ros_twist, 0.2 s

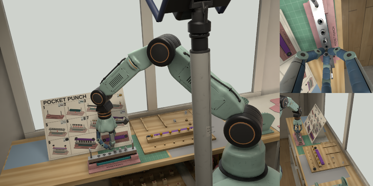R 431 354 99, 0 -1 -100, -60 80 0, 9, tips 0 -13 147, 11 7 146, -11 6 146. Base. Camera -601 646 787, 84 -38 -38, -44 -90 -7

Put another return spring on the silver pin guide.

twist: {linear: {x: -0.010, y: 0.024, z: -0.054}, angular: {x: 0.00, y: -0.01, z: 0.02}}
gripper: {position: 0.000}
thumb: {thumb_x: 0.000, thumb_y: 0.000, thumb_z: 0.000}
index: {index_x: 0.000, index_y: 0.000, index_z: 0.000}
middle: {middle_x: 0.000, middle_y: 0.000, middle_z: 0.000}
cmd_vel: {linear: {x: 0.000, y: 0.000}, angular: {z: 0.00}}
